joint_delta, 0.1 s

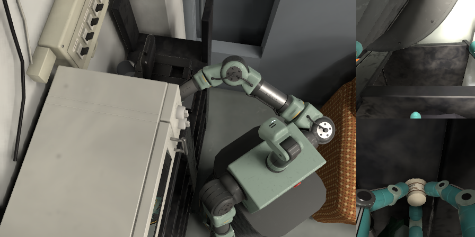R joints 115 -19 -117 73 -77 65 138, 452 223 1112, 10 17 -98, -27 95 14, 23, tips 0 -19 147, 18 11 147, -16 9 146. L joints -22 6 -11 48 3 -22 2, 49 243 468, 12 1 -99, -94 32 -11, 142, tips 0 82 147, 71 -41 147, -71 -41 147. Torso joints 490. Camera -36 332 2484, 32 -13 -94, -55 -83 -7

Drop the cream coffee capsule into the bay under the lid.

R512509509503506509491485t500504499i494496497m504498498
